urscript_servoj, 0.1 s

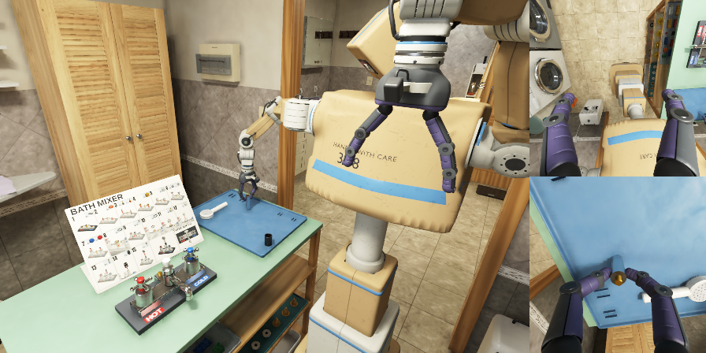R joints 96 135 -139 77 -45 4 49, -125 -643 75, 0 0 -100, 97 -23 0, 16, tips 0 -16 146, 0 17 146. L joints 159 -9 -147 71 -47 83 -103, 386 120 591, 1 0 -100, 0 -100 0, 126, tips 0 75 146, 0 -74 147. Torso joints 668. Base. Camera 832 220 759, -72 -57 -40, -62 78 1
servoj([1.6783, 2.3616, -2.4297, 1.3481, -0.7836, 0.0780, 0.8575]) # right
rq_move(223) # right
set_thumb([0.000, -0.016, 0.146]) # right
set_index([0.000, 0.017, 0.146]) # right
servoj([2.7689, -0.1547, -2.5595, 1.2415, -0.8226, 1.4522, -1.7974]) # left
rq_move(0) # left
set_thumb([0.000, 0.075, 0.146]) # left
set_index([0.000, -0.074, 0.147]) # left
set_torso([0.668])
set_base([0.000, 0.000, 0.0000])

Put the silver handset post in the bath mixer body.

servoj([1.5955, 2.3558, -2.3377, 1.4802, -0.8181, 0.0414, 0.8986]) # right
rq_move(252) # right
set_thumb([0.000, -0.003, 0.141]) # right
set_index([0.000, -0.002, 0.138]) # right
